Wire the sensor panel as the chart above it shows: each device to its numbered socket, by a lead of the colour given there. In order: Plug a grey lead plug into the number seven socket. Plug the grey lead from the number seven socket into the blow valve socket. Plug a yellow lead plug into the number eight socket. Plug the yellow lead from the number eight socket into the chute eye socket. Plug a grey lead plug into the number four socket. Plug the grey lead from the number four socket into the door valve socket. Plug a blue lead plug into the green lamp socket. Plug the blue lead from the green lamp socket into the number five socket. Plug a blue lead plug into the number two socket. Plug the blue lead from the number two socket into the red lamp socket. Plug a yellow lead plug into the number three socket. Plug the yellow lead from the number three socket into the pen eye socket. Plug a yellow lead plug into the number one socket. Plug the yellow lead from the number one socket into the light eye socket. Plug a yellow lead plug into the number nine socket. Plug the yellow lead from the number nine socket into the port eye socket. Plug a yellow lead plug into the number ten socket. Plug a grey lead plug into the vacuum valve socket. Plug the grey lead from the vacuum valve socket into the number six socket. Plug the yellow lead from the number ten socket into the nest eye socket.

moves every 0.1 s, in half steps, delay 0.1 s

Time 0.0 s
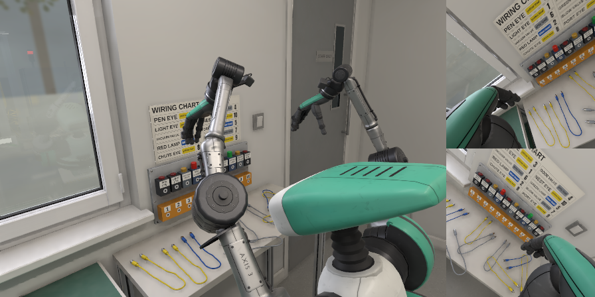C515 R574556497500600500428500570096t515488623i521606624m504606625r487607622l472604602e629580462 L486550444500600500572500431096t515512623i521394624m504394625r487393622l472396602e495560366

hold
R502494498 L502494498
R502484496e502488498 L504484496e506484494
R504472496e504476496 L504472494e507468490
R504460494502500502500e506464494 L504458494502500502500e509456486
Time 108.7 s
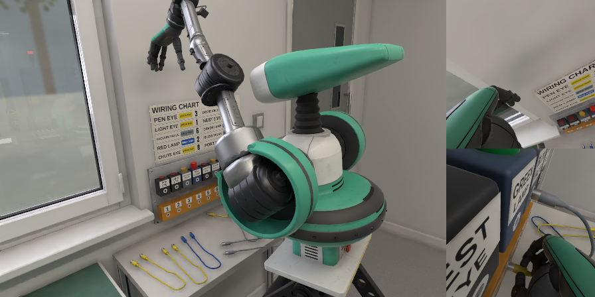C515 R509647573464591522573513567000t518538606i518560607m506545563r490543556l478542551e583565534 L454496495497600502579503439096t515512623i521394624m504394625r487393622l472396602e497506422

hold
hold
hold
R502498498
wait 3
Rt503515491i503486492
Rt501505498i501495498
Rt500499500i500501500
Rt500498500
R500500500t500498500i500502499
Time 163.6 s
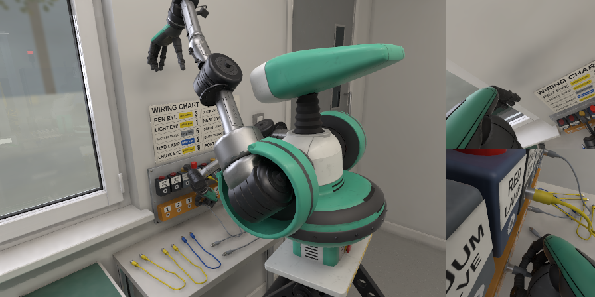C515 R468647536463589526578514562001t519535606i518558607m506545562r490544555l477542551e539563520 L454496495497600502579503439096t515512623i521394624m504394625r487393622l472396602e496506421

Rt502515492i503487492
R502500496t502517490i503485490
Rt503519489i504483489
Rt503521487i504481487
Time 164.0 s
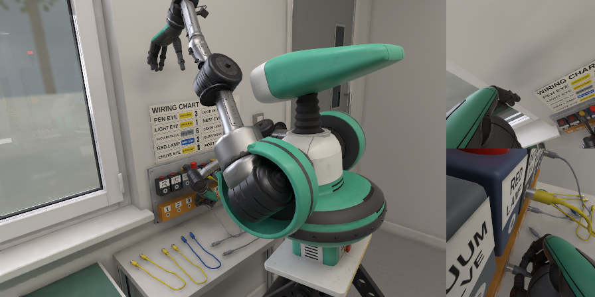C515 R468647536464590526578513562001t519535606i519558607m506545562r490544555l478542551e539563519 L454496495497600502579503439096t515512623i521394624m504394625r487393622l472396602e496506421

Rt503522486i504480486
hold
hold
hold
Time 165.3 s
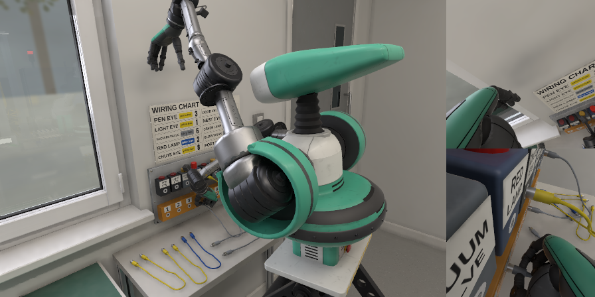C515 R468648536464590526578513562001t519536606i519558607m506545562r490544555l478542551e539563519 L454496495497600502579503439096t515512623i521394624m504394625r487393622l472396602e496506421

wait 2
Rt501512494i502489494
Rt500499500i500499500
Ri500501500
R502500498t500498500i500501500
Rt500498499i500502499
Rt500497500i500502499
Rt499495500i499506500m500499504r500498504l500498503
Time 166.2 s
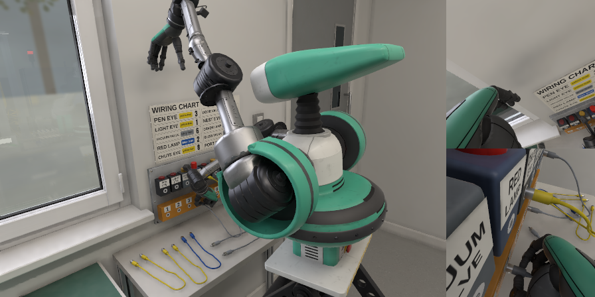C515 R468647536464590526578513562005t519533606i518560608m506545562r490544555l478542551e539563519 L454496495497600502579503439096t515512623i521394624m504394625r487393622l472396602e496506421

Ri499505500m500498507r500499503l500499503
Rt499498500m500498507r500498507l501498506
Rm500499507r500499503l501499503
Rt500501500m500500505r500499502
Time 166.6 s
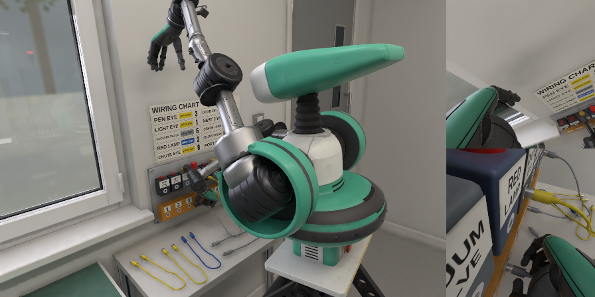C515 R468648536464590526578513562011t518528606i518565607m506543569r490542559l478540554e539563519 L454496495497600502579503439096t515512623i521394624m504394625r487393622l472396602e496506421

Rr500500502l500500502
hold
hold
R502494498t500501500i500498500m500500501r500499503l501499502
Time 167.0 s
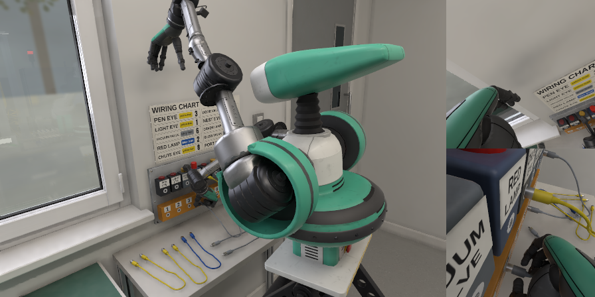C515 R468648536464590526578513562011t518529606i517566607m506543573r490541563l478540557e539563519 L454496495497600502579503439096t515512623i521394624m504394625r487393622l472396602e496506421

R504488494t500502499
R506484492t500501500
R506480492t500502500
R508480492t500499500i500500501
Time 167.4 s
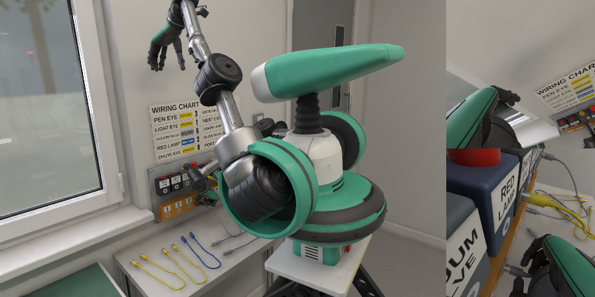C515 R469646535464590526578513561009t518530606i518564607m506543574r490540566l479539559e540562520 L454496495497600502579503439096t515512623i521394624m504394625r487393622l472396602e496506421

R512480493t500499500
R519488489502504500500t500499500
R523496487504510498500
R531500490506514496500i500499499
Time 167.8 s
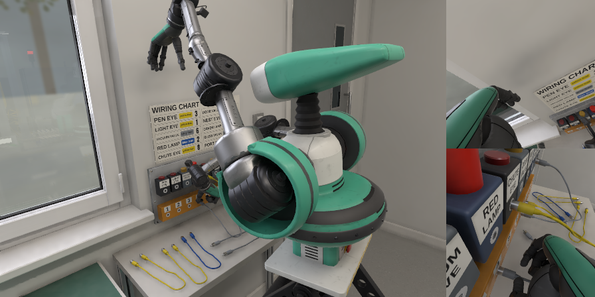C515 R472642533464589527578513561009t518530606i518565608m506543574r490540566l479539559e542560522 L454496495497600502579503439096t515512623i521394624m504394625r487393622l472396602e496506421

R535502492506516496500
R540502494504518496500
R544504496504518496500
R542504500506516496500
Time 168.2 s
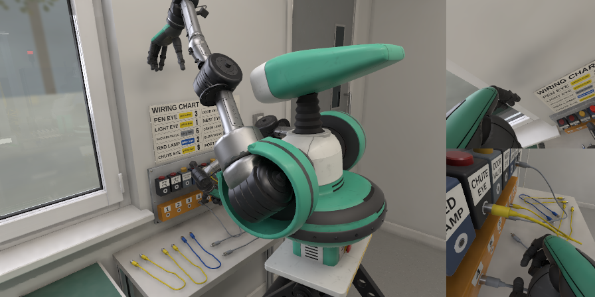C515 R479642531470589534585509552009t518530606i518564608m506543574r490540566l479539559e543560522 L454496495497600502579503439096t515512623i521394624m504394625r487393622l472396602e496506421

R536504504506514496500
R532506504504514496500
R532510504502512498500
R532514506502508498500
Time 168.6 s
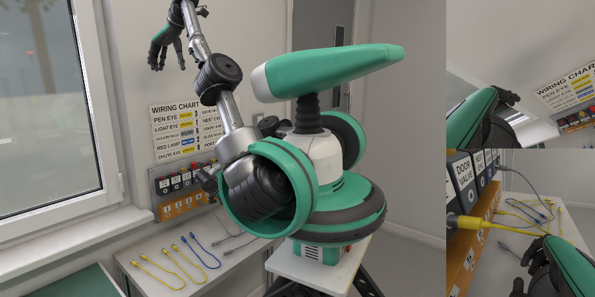C515 R488643532476588541590505542009t518530606i518564608m506543574r490540566l479539559e545561524 L454496495497600502579503439096t515512623i521394624m504394625r487393622l472396602e496506421

R532516508504508498500
R532522508504508498500
R530526508502508498500
R528528510502510498500
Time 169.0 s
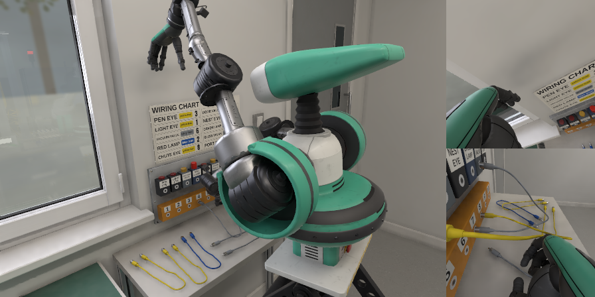C515 R495647534479587544593503537009t518530606i518564608m506543574r490540566l479539559e547563525 L454496495497600502579503439096t515512623i521394624m504394625r487393622l472396602e496506421

R525528511502510498500
R523528511502508498500
R519528513502506498500
R515528515502504500500
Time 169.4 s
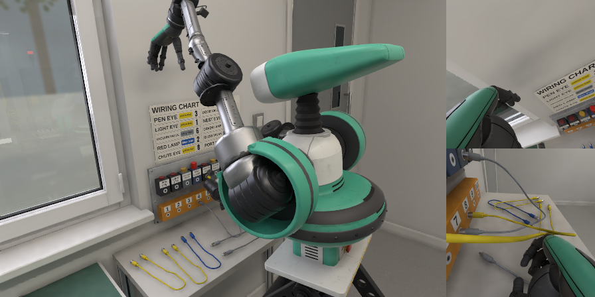C515 R501653536484587547595501530009t518530606i518564608m506543574r490540566l479539559e549566525 L454496495497600502579503439096t515512623i521394624m504394625r487393622l472396602e496506421

R511528513502502500500
R511528511
R508526508
R506522506
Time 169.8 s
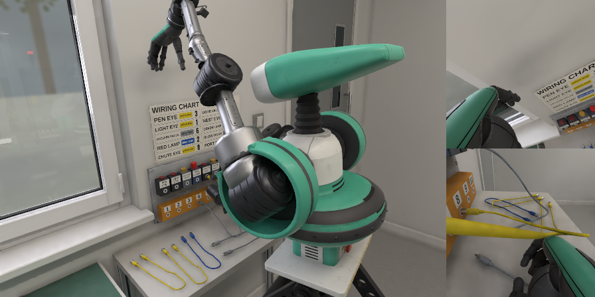C515 R503659539485586548596501528009t518530606i518564608m506543574r490540566l479539559e549569525 L454496495497600502579503439096t515512623i521394624m504394625r487393622l472396602e496506421

R504518504
R504514502
R502510502
R500506502
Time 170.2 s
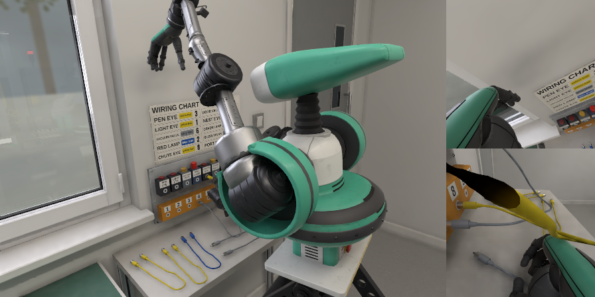C515 R504664540485586548596501528009t518530606i518564608m506543574r490540566l479539559e549572524 L454496495497600502579503439096t515512623i521394624m504394625r487393622l472396602e496506421

R500502500
hold
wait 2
R498500500
R498502500
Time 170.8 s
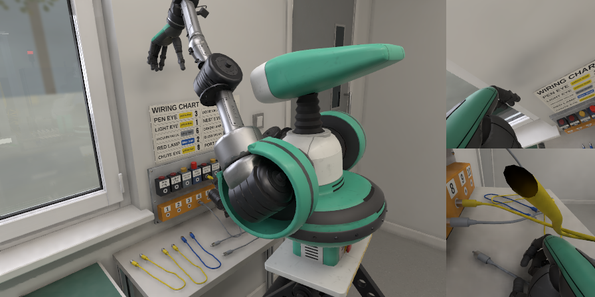C515 R504664540485586548596501529009t518530606i518564608m506543574r490540566l479539559e549572524 L454496495497600502579503439096t515512623i521394624m504394625r487393622l472396602e496506421

R498504500
R496504500
R496504500
R496506500
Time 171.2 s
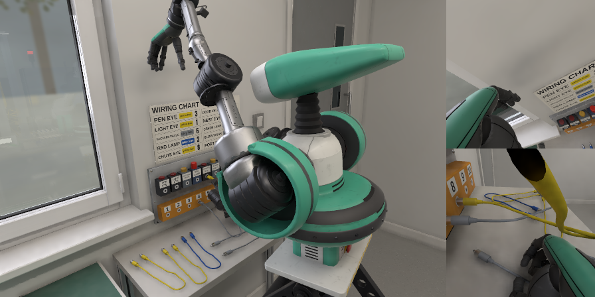C515 R504665541485586548596501529009t518530606i518564608m506543574r490540566l479539559e548573524 L454496495497600502579503439096t515512623i521394624m504394625r487393622l472396602e496506421

R498506500
R500506500
R500508500498502498500
R500508500
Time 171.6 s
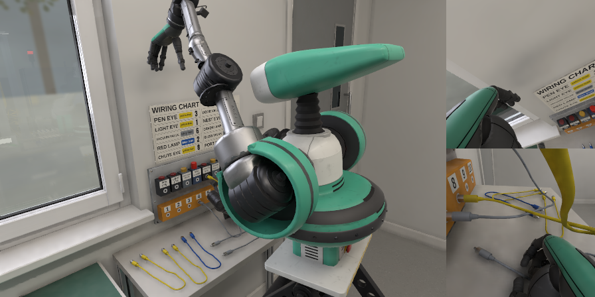C515 R503667541485586548596501528009t518530606i518564608m506543574r490540566l479539559e548574523 L454496495497600502579503439096t515512623i521394624m504394625r487393622l472396602e496506421

R500508500500500500500
R502506498
R502506498
R500506500
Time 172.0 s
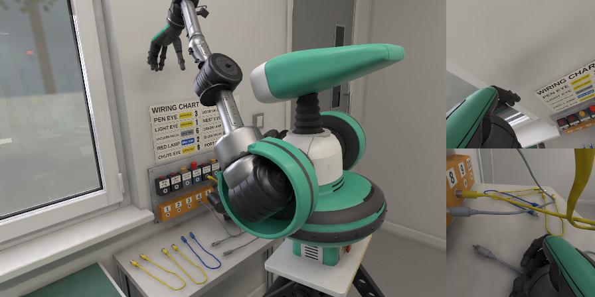C515 R503669541486587548596500528009t518530606i518564608m506543574r490540566l479539559e547575523 L454496495497600502579503439096t515512623i521394624m504394625r487393622l472396602e496506421

hold
R500500500
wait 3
Ri500500501
hold
Rt499500501
R500500500t500505500i501495500
Rt500505500
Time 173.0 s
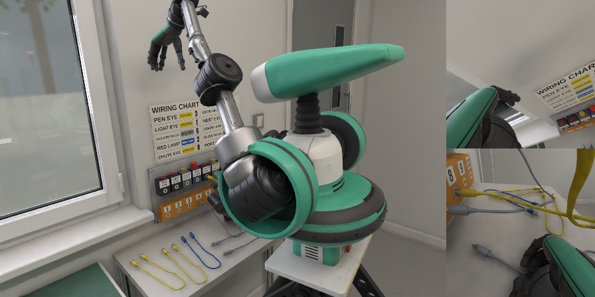C515 R503669541486587548596500528009t518530606i518564608m506543574r490540566l479539559e547575522 L454496495497600502579503439096t515512623i521394624m504394625r487393622l472396602e496506421

Ri500495500
Ri500495500
Ri500495500
Rt500502500i501495500
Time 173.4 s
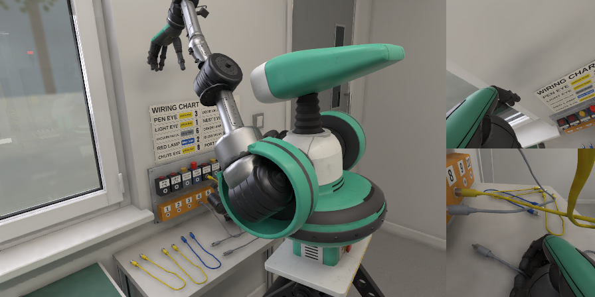C515 R503669541486587548596500528001t518535606i518558608m506543574r490540566l479539559e547575522 L454496495497600502579503439096t515512623i521394624m504394625r487393622l472396602e496506421

Rt500503500i501495500
Rt500503500i501495499
Rt500503500i501495499
Rt499503500i500495498
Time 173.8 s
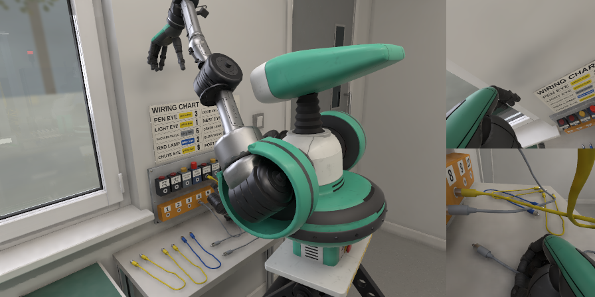C515 R503669541486587548596500528000t518537606i519553608m506543574r490540566l479539559e547575522 L454496495497600502579503439096t515512623i521394624m504394625r487393622l472396602e496506421

R500498498t499504500
R502498494t500501499i500498499
R505498490t500504498i501495497m500500499r500500499l500501499
R505496488t501506496i502493495m500500497r500500497l500500498
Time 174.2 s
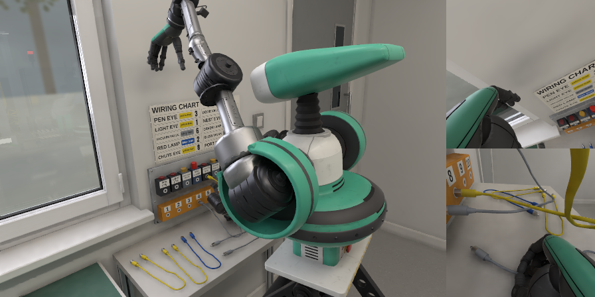C515 R504669540486587548596500528000t517537607i519552609m506543574r490540566l479539559e547575523 L454496495497600502579503439096t515512623i521394624m504394625r487393622l472396602e496506421

R505496484t500505497i501494496l501500497
R507496482t500503498i500496497m500500497r500500497l501500497
R507498478m500500497r500500497
R507498478m500500497l500501498
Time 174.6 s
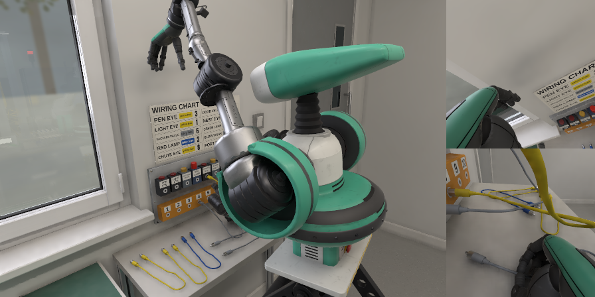C515 R505668537486587548596500528000t518537607i519551608m506543571r490540563l479539556e547575523 L454496495497600502579503439096t515512623i521394624m504394625r487393622l472396602e496506421

R507500478m500500497r500501498
R507500478m500501498
R507502478r500501499l500501499
R507502478
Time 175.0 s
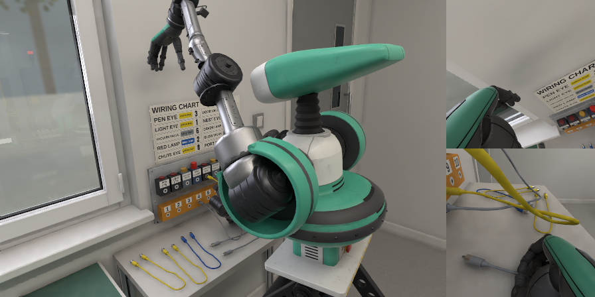C515 R506668532486586548596500528000t518537607i519551608m506543568r490541560l479540554e548575523 L454496495497600502579503439096t515512623i521394624m504394625r487393622l472396602e496506421

R505500480
R505498480
R505500482
R505500484
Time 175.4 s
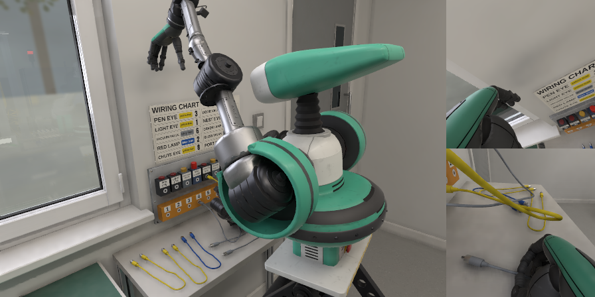C515 R508668528486586548596500528000t518537607i519551608m506544567r490541560l479541554e547576522 L454496495497600502579503439096t515512623i521394624m504394625r487393622l472396602e496506421

R505500488
R504500492
R502500496
hold
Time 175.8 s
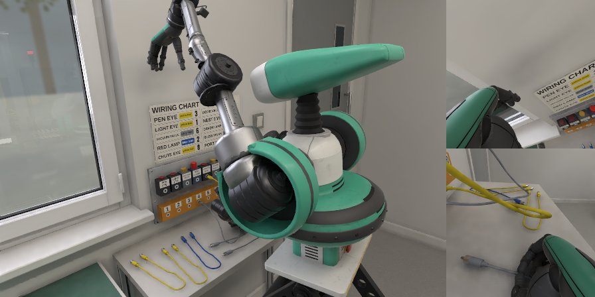C515 R508668525486587548596500528000t518537607i519551608m506544567r490541560l479541554e547576522 L454496495497600502579503439096t515512623i521394624m504394625r487393622l472396602e496506421

hold
Ri500498498l500500501
Rt500498500i500505500m500500502r500500502l500500502
Rt500492501i499513500m500499504r500499505l500500503
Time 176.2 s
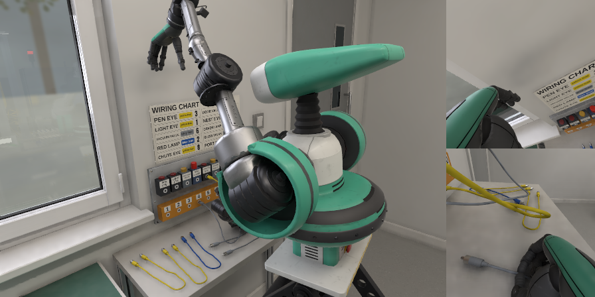C515 R509668525486587548596500528000t518537606i519551608m506544567r490541560l479541554e547576522 L454496495497600502579503439096t515512623i521394624m504394625r487393622l472396602e496506421

Rt499489501i498516500m500500503l500498505
Rm500500502r500499504l501498503
Rt500495499m500500504r500500502l500499503
hold
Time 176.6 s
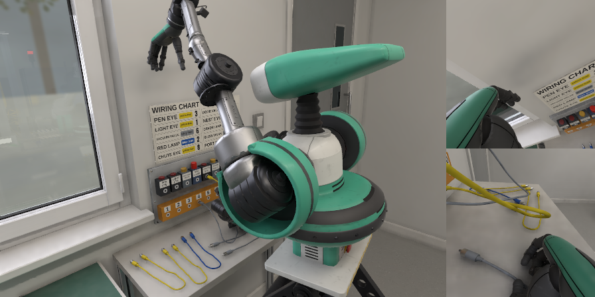C515 R509668525486587548596500528014t517527607i517567608m506544571r490540565l479539559e547576522 L454496495497600502579503439096t515512623i521394624m504394625r487393622l472396602e496506421

hold
hold
hold
R500496502
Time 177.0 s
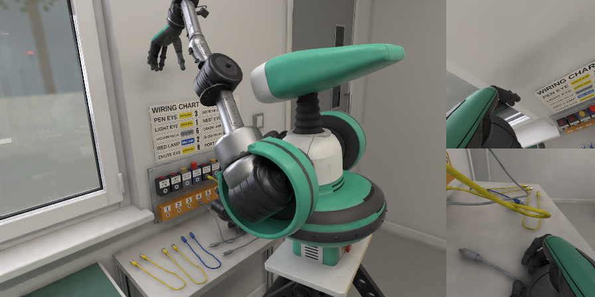C515 R509668525486587548596500528015t517526606i517568608m506543574r490540566l478539560e547576522 L454496495497600502579503439096t515512623i521394624m504394625r487393622l472396602e496506421

R498494506
R495490512
R493488516500498500500
R493490520502496500500
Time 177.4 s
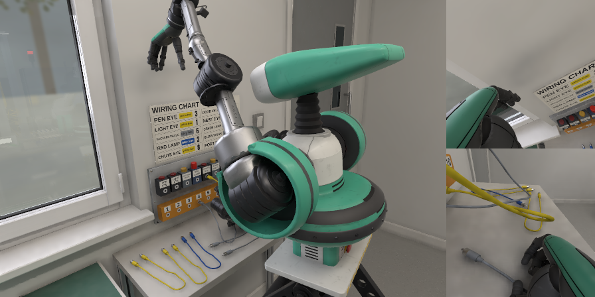C515 R508667527486587548596500528015t517526606i517568608m506543574r490540566l478539560e547575523 L454496495497600502579503439096t515512623i521394624m504394625r487393622l472396602e496506421

R493492522502494500500
R491494524502492502500
R491494524502490502500
R491496526502490500500
